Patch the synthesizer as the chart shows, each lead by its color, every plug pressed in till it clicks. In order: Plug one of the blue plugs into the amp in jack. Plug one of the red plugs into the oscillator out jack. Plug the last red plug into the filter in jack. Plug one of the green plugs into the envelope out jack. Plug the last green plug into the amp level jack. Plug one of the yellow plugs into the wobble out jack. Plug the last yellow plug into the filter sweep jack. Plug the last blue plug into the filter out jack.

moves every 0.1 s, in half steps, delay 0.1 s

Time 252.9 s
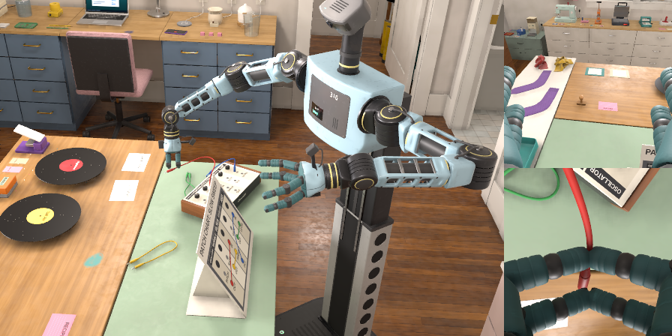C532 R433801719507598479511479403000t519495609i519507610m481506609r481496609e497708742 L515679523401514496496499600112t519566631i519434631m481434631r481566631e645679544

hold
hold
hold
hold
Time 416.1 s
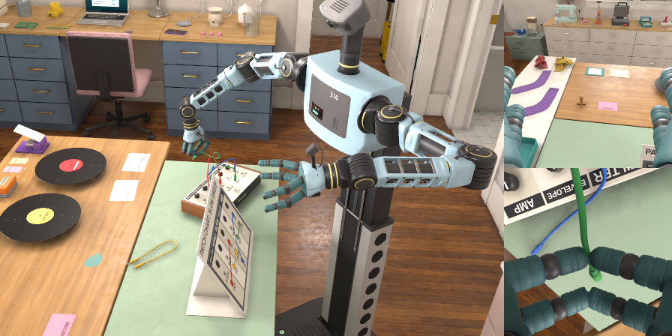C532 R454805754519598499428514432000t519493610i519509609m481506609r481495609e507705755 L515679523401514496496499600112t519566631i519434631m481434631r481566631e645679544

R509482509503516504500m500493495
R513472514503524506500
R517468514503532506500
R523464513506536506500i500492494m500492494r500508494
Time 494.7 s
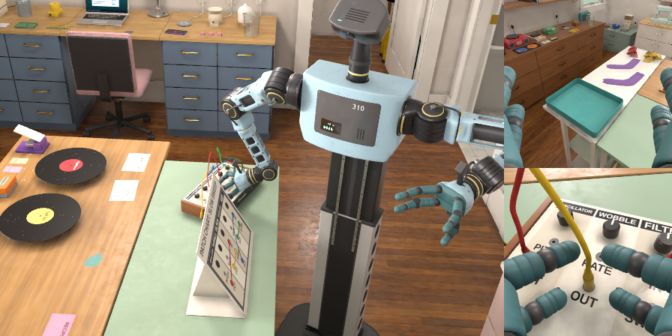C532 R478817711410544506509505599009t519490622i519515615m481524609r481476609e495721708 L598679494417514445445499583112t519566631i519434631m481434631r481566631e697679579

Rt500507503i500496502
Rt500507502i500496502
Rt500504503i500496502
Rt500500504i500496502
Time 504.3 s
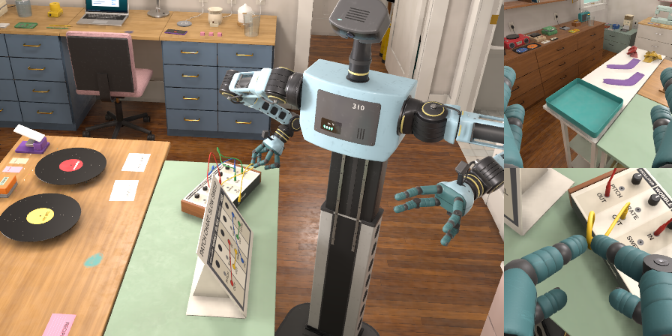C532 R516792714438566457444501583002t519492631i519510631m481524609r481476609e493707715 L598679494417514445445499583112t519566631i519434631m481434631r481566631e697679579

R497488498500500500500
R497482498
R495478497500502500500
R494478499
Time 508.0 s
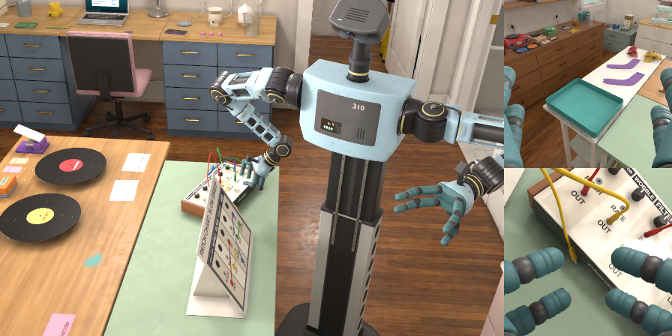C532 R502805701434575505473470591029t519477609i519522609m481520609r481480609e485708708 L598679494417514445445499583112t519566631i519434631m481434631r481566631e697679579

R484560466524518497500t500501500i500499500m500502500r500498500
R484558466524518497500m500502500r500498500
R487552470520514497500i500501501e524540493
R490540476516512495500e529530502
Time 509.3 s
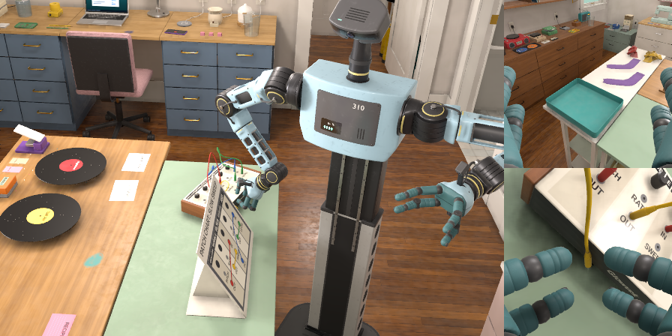C532 R498818695437574526483455588018t519483609i519517609m481518609r481482609e490718706 L598679494417514445445499583112t519566631i519434631m481434631r481566631e697679579

R478530515t500503498i500495497m500495497r500505497
R476530514t500501499i500498499m500498499r500502499
R479528513t500503499i500497498m500496498r500504498
R484522509t500500501i500501501m500501501r500499501
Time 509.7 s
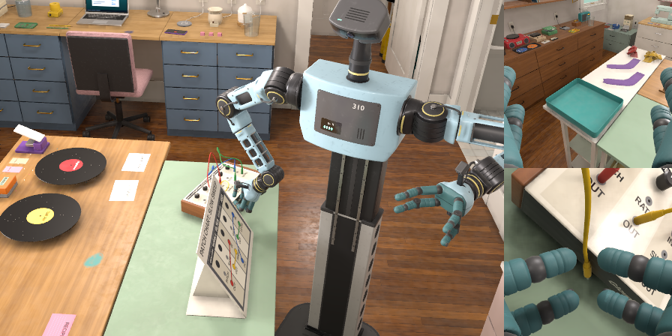C532 R494823697437573526483455588013t519485608i519514608m481514607r481486608e491719706 L598679494417514445445499583112t519566631i519434631m481434631r481566631e697679579

R490514506500500500500
Rm500502502
Ri500501501r500499501
hold
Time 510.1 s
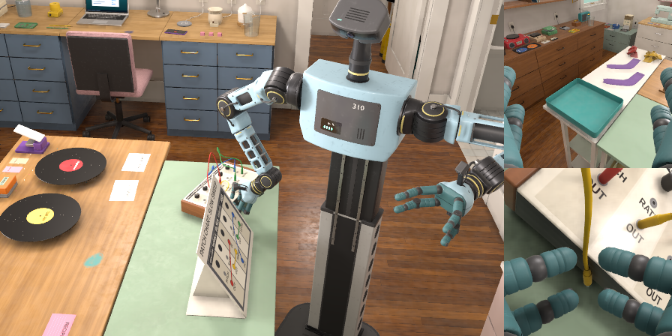C532 R493825697437573526483455588014t519485609i519515609m481516609r481484609e491720706 L598679494417514445445499583112t519566631i519434631m481434631r481566631e697679579

hold
R496504503
R495506504
R492510507
R489512508
R489514508
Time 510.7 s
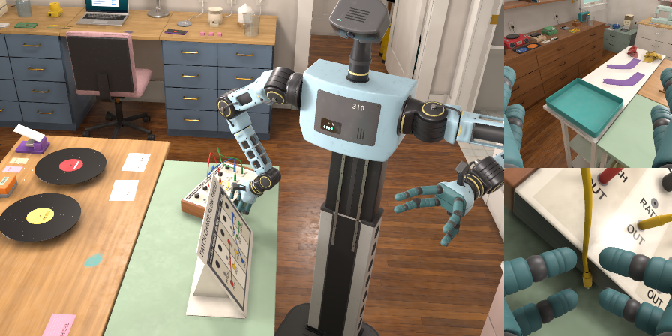C532 R492825698437573526483455588014t519485609i519515609m481516609r481484609e492720706 L598679494417514445445499583112t519566631i519434631m481434631r481566631e697679579

R490512506
hold
hold
hold
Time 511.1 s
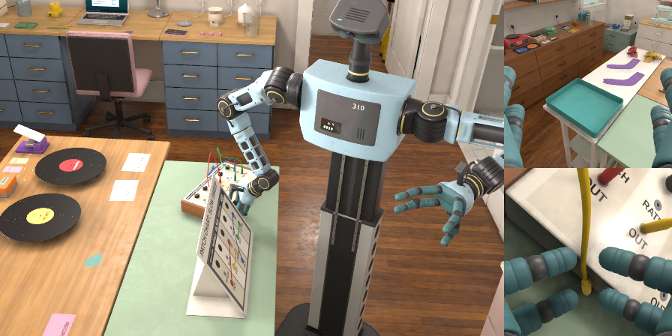C532 R491827698437573526483455588014t519485609i519515609m481516609r481484609e492721706 L598679494417514445445499583112t519566631i519434631m481434631r481566631e697679579

hold
Rt500505500i500495500m500495500r500505500
hold
Rt500505500i500495500m500495500r500505500
Rt500505500i500495500m500495500r500505500
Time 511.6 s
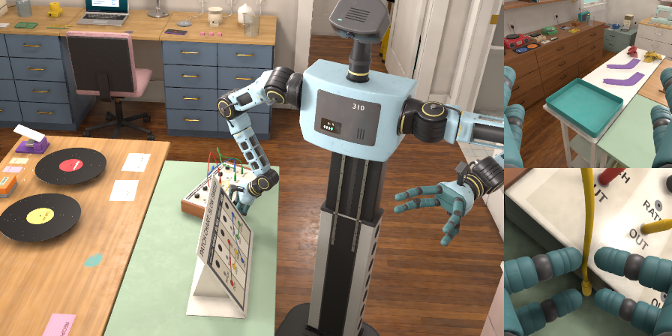C532 R491827698437573526483455588005t519490609i519511609m481511609r481489609e492721706 L598679494417514445445499583112t519566631i519434631m481434631r481566631e697679579

Rt500505500i500495500m500495500r500505500
Rt500505500i500495500m500495500r500505500
Rt500501500i500499500m500495500r500505500
Rt500500499m500495500r500505500
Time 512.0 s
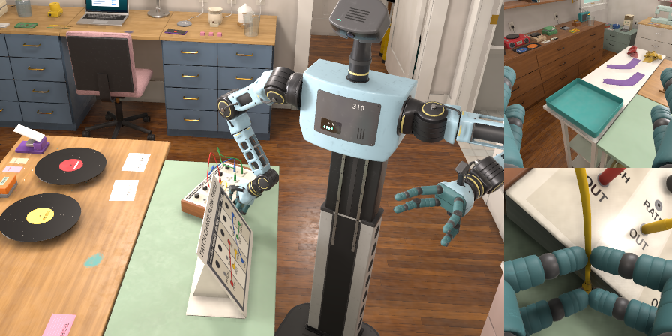C532 R491827698437573526483455588000t519492611i519509611m481507610r481493610e492721706 L598679494417514445445499583112t519566631i519434631m481434631r481566631e697679579

Rm500494499r500505499
Rt500501499m500496499
Rt500504498i500496497m500496496r500504496
Rt500505496i500493495m500493493r500507493
Rt500504498i500495497m500495495r500505496
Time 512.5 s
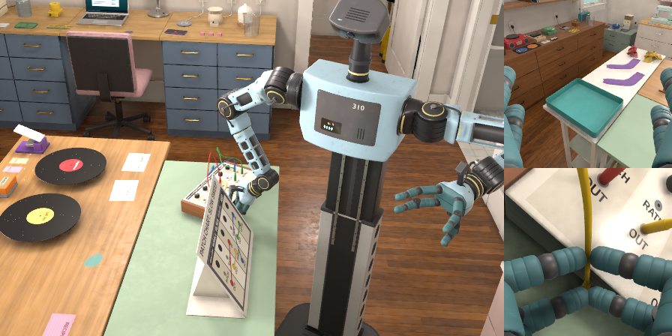C532 R491827698437573526483455588000t519492610i519509610m481506611r481494610e492721706 L598679494417514445445499583112t519566631i519434631m481434631r481566631e697679579

Rt500504498i500495497r500505496
hold
Rt500504497
R502498501499502502500i500494496m500494495
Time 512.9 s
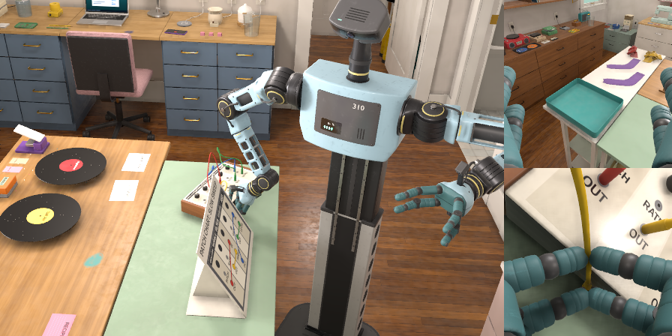C532 R491827698437573526483455588000t519493610i519509610m481506610r481494610e492721706 L598679494417514445445499583112t519566631i519434631m481434631r481566631e697679579

R504494500497504505500
R507486499492508510500
R511478501490510515500r500506496
R513472501486512517500
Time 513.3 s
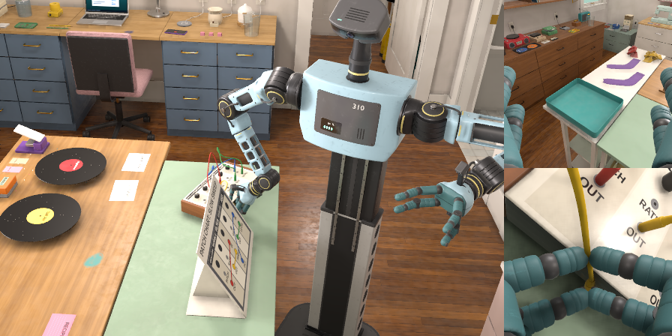C532 R492826698435571526488457589000t519493610i519509610m481506610r481494610e492721706 L598679494417514445445499583112t519566631i519434631m481434631r481566631e697679579

R517468503485514519500
R517466503484516521500i500493495m500493495r500507495
R519466503484516521500t500505496
R518466505484516521500i500492494m500492494r500508494e523500520
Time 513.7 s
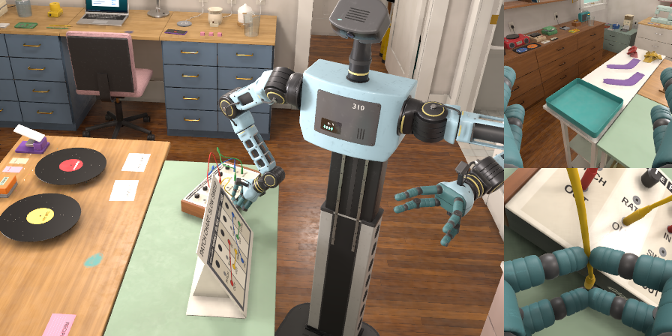C532 R494820698430567525499464593000t519493610i519509609m481506610r481494610e494720708 L598679494417514445445499583112t519566631i519434631m481434631r481566631e697679579

R518466508484516521500t500506495i500491494m500491493r500508493
R519468511486516522500r500509493
R517468511486516522500
R516468513486516522500t500506496
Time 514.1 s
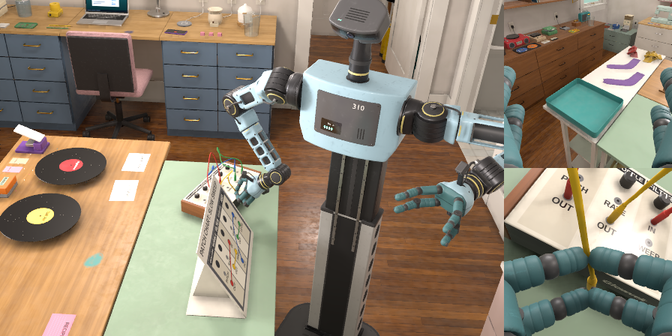C532 R497815700425561526511472595000t519493609i519508609m481505610r481495609e497720711 L598679494417514445445499583112t519566631i519434631m481434631r481566631e697679579

R516468513484516521500e530494524
R515466518484516521500
R512466523484516521500
R508466527484516521500
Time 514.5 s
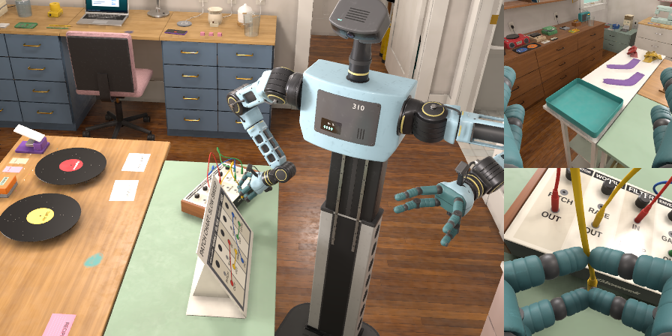C532 R499809702421554528523483596000t519493609i519508609m481505610r481495609e501719714 L598679494417514445445499583112t519566631i519434631m481434631r481566631e697679579

R503466531487516520500
R498468537487516520500
R492470539488514518500
R487474541489512517500
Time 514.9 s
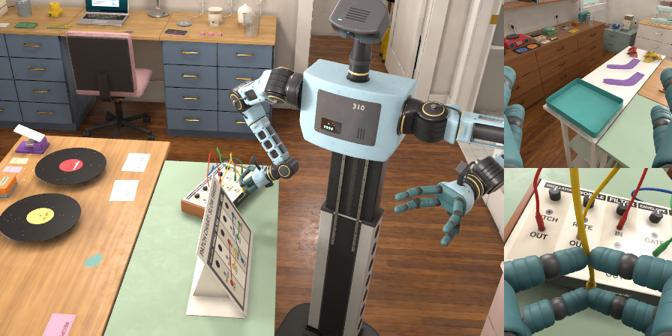C532 R499805707419549531531492595000t519493609i519508609m481505610r481495609e502717716 L598679494417514445445499583112t519566631i519434631m481434631r481566631e697679579

R483478543490512515500
R478482543490510513500
R476486544
R473490545496504507500e479480500
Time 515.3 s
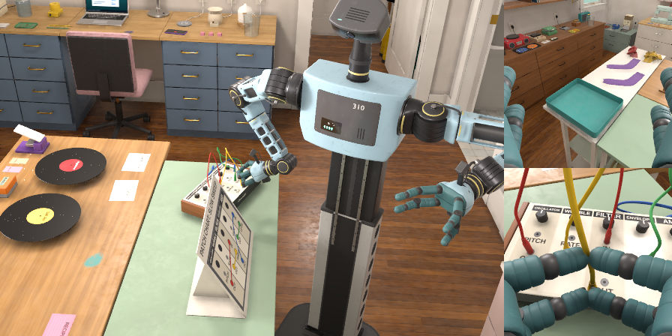C532 R496802713417545533536499593000t519493609i519508609m481505610r481495609e501713718 L598679494417514445445499583112t519566631i519434631m481434631r481566631e697679579

R469496544497504505500
R467500543
R466504541
R469506535499502502500
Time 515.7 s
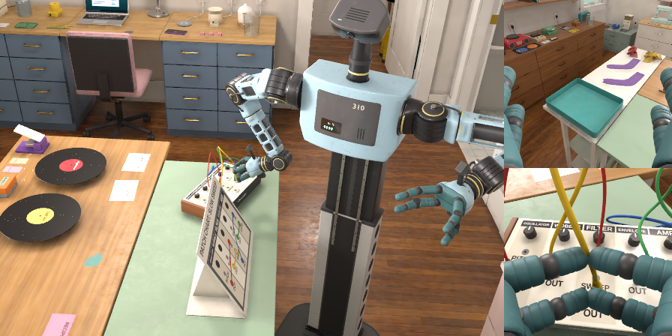C532 R491801720416544533537501593000t519493609i519508609m481505610r481495609e498711718 L598679494417514445445499583112t519566631i519434631m481434631r481566631e697679579

R473506528
R479504521
hold
hold
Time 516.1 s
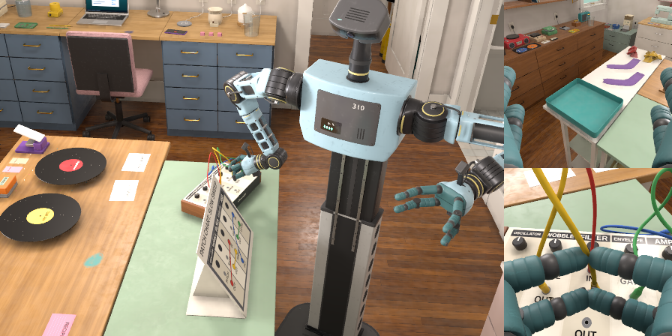C532 R487802723416544534538502592000t519493609i519508609m481505610r481495609e497709717 L598679494417514445445499583112t519566631i519434631m481434631r481566631e697679579

hold
hold
hold
hold
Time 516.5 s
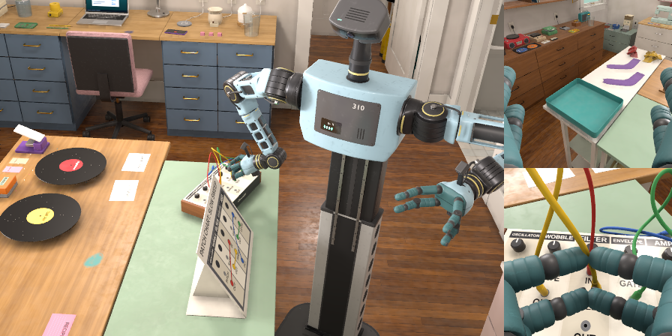C532 R487802724417544534538502592000t519493609i519508609m481506611r481494611e497709717 L598679494417514445445499583112t519566631i519434631m481434631r481566631e697679579

Rm500498501r500502501
Rm500499501r500501501
Rm500500502r500500502
Rm500500502r500500502
Rm500500502r500500502
Rm500501502r500500502
Rm500501502r500499502
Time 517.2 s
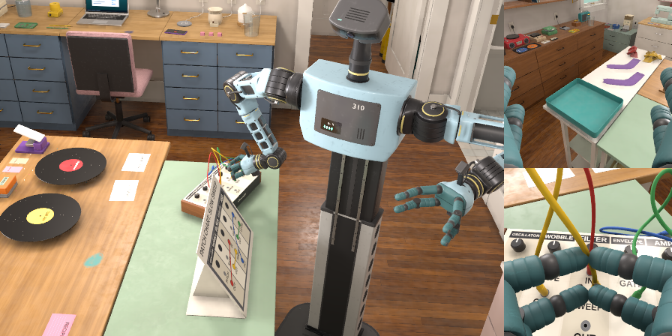C532 R487802724416544534538502592000t519493609i519508609m481508614r481493614e497709717 L598679494417514445445499583112t519566631i519434631m481434631r481566631e697679579

Rm500501502r500499502
Rm500501502r500499502
Rm500501502r500499502
Rm500501502r500498502
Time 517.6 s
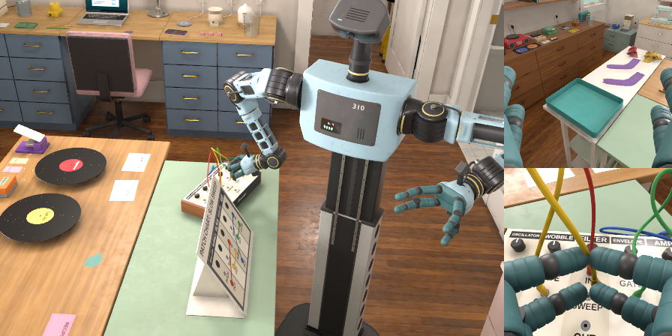C532 R487802724416544534538502592000t519493609i519508609m481509617r481491616e497709717 L598679494417514445445499583112t519566631i519434631m481434631r481566631e697679579

Rm500502502r500498502
Rr500498502
Rm500502502
Rr500498502
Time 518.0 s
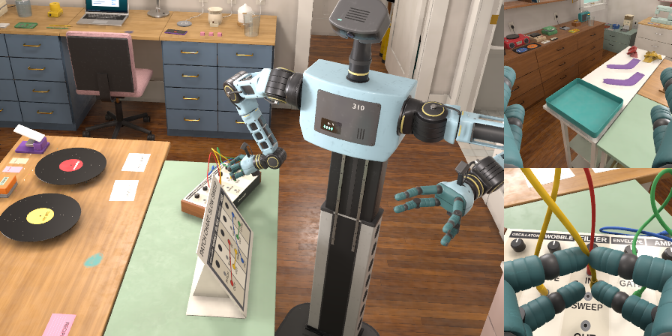C532 R487802724417544534538502592000t519493609i519508609m481511619r481489619e497709717 L598679494417514445445499583112t519566631i519434631m481434631r481566631e697679579

hold
Rm500502502r500498502
hold
Rr500498502
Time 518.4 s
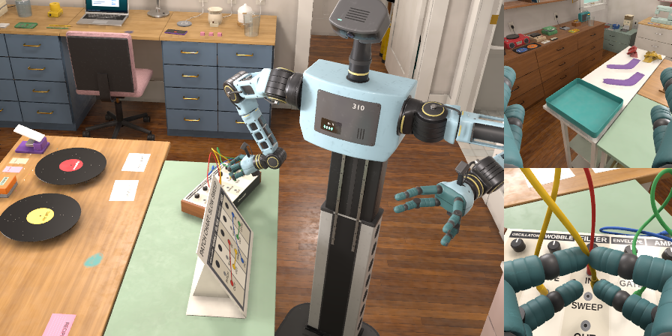C532 R487802724417544534538502592000t519493609i519508609m481513621r481488620e497709717 L598679494417514445445499583112t519566631i519434631m481434631r481566631e697679579

Rm500502502
Rr500498502
hold
Rm500502502r500498502
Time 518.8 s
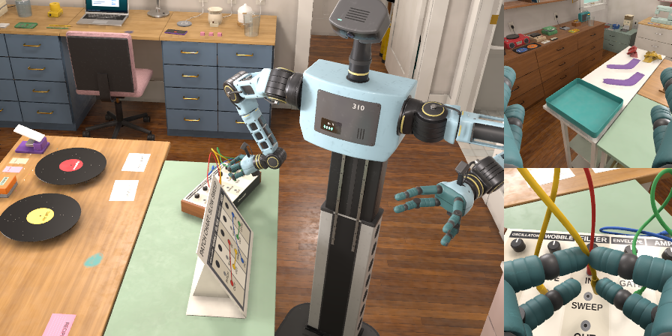C532 R487802724416544534538502592000t519493609i519508609m481514622r481486622e497709717 L598679494417514445445499583112t519566631i519434631m481434631r481566631e697679579

hold
Rr500498501
Rm500502501r500498501
Rm500502501r500498501
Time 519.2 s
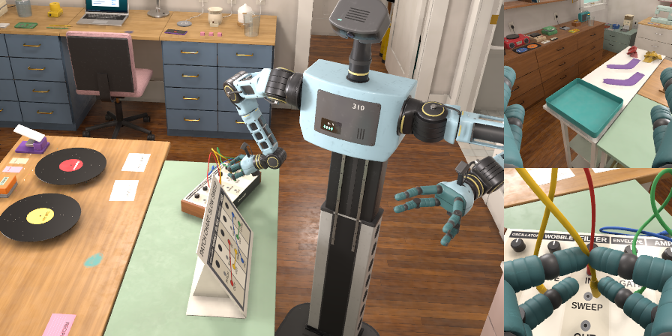C532 R487802724416544534538502592000t519493609i519508609m481516624r481484624e497709717 L598679494417514445445499583112t519566631i519434631m481434631r481566631e697679579

hold
Rm500501501r500499501
Rm500501501r500499501
Rm500501501r500499501
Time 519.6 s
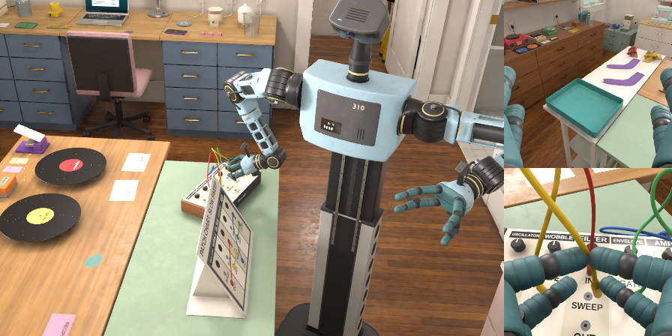C532 R487802724416544534538502592000t519493609i519508609m481518625r481482625e497709717 L598679494417514445445499583112t519566631i519434631m481434631r481566631e697679579

Rm500501501r500499501
Rm500501501r500499501
Rm500501501r500499501
Rm500501501r500499501
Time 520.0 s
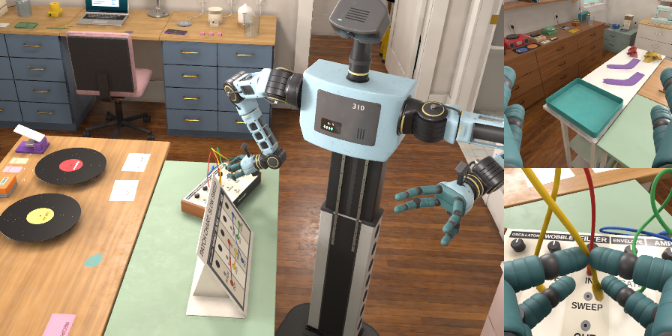C532 R487802724416544534538502592000t519493609i519508609m481520627r481480627e497709717 L598679494417514445445499583112t519566631i519434631m481434631r481566631e697679579

Rm500501501r500499501
R499502502499500502500m500502501r500499501
R497504501497500505500m500502501r500499501
R497508501495500509500r500498501
R496508500492500510500m500501501
R496510500491500511500m500501501r500498501
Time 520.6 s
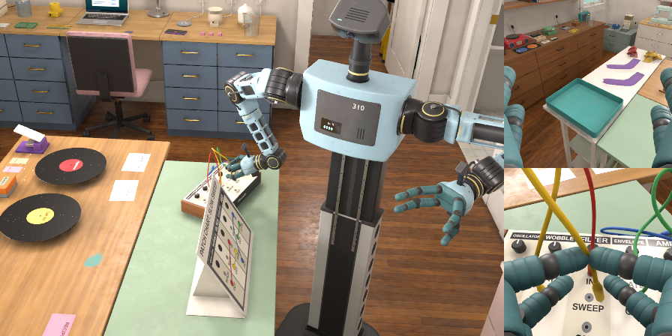C532 R487803724415542533538504592000t519493609i519508609m481522628r481479628e499711718 L598679494417514445445499583112t519566631i519434631m481434631r481566631e697679579

R496510500491500511500m500501501
R496512500492500514500m500502501r500499501
R495514502493500512500m500502501r500499501
R493516501494500510500m500502501r500499501
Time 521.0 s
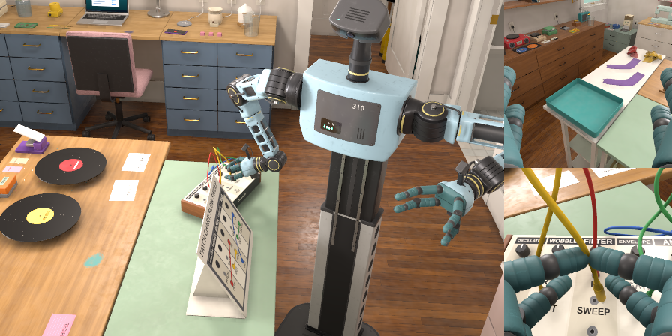C532 R486804723412537531537511592000t519493609i519508609m481524629r481477629e502713718 L598679494417514445445499583112t519566631i519434631m481434631r481566631e697679579

R493518501493500508500r500498501
R494518499494500506500m500502501r500498501
R496514500497500505500
R497508501498500503500m500502501r500498501
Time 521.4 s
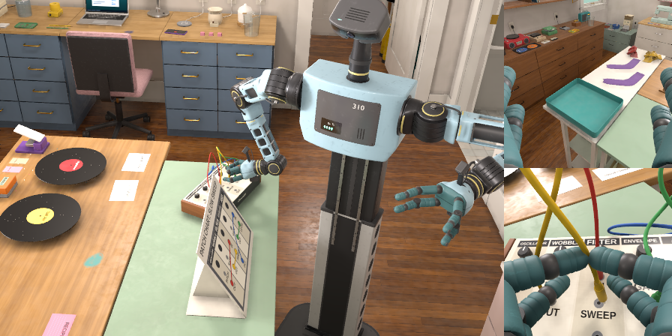C532 R485807723411534530537515592000t519493609i519508609m481525630r481475630e504716718 L598679494417514445445499583112t519566631i519434631m481434631r481566631e697679579

R498504499
hold
hold
hold
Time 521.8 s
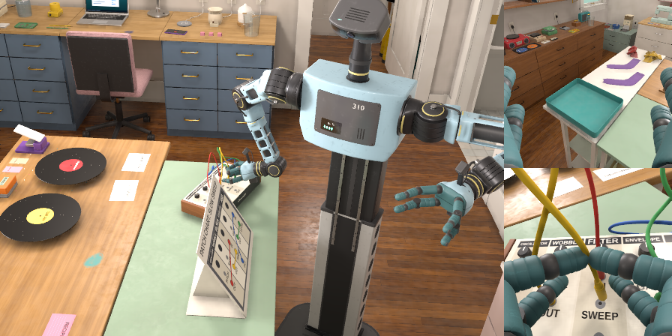C532 R485807723411533530537516592000t519493609i519508609m481527631r481474631e505717718 L598679494417514445445499583112t519566631i519434631m481434631r481566631e697679579

hold
hold
hold
hold
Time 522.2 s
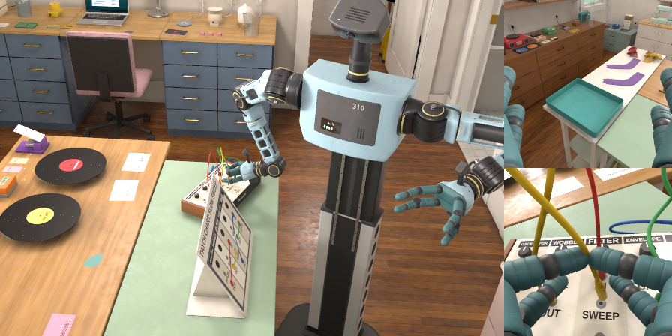C532 R485807723411534530537516592000t519493609i519508609m481527631r481474631e505717718 L598679494417514445445499583112t519566631i519434631m481434631r481566631e697679579

hold
hold
hold
hold
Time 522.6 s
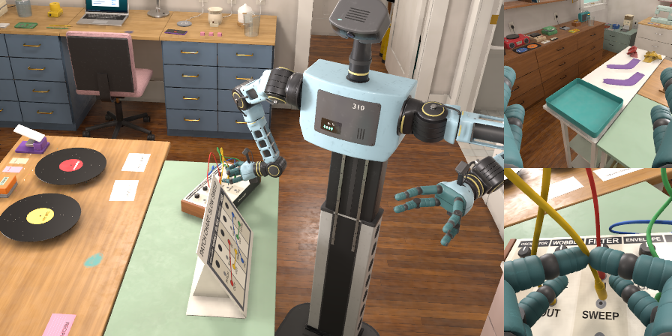C532 R485807723411534530537516592000t519493609i519508609m481527631r481474631e505717718 L598679494417514445445499583112t519566631i519434631m481434631r481566631e697679579

hold
hold
hold
hold
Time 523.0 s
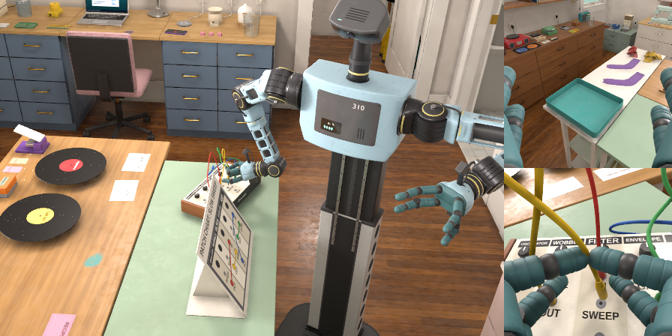C532 R484807723411534530537516592000t519493609i519508609m481527631r481474631e505717718 L598679494417514445445499583112t519566631i519434631m481434631r481566631e697679579

hold
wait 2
R500502500
R499502497
R498504495
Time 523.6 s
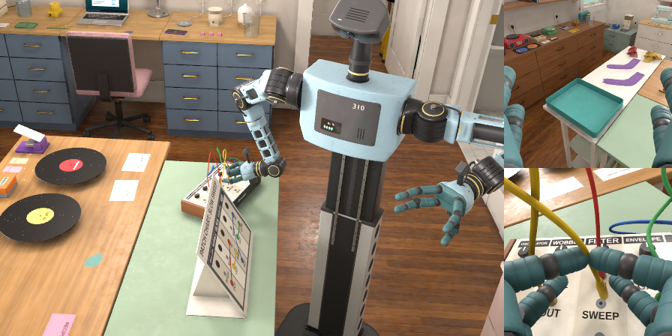C532 R485807723411534530537516592000t519493609i519508609m481527631r481474631e505717717 L598679494417514445445499583112t519566631i519434631m481434631r481566631e697679579

R498506495
R498506495
R498506495
hold
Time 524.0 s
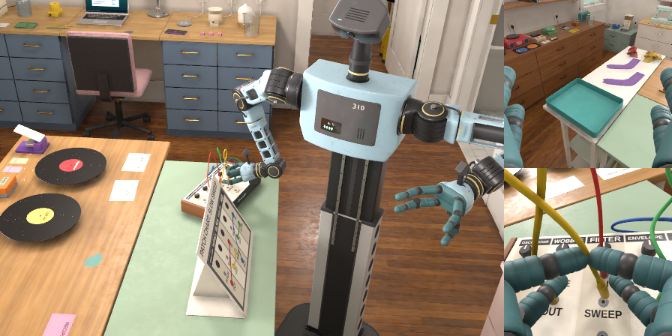C532 R484808722411533530537516592000t519493609i519508609m481527631r481474631e505718717 L598679494417514445445499583112t519566631i519434631m481434631r481566631e697679579

hold
hold
hold
hold
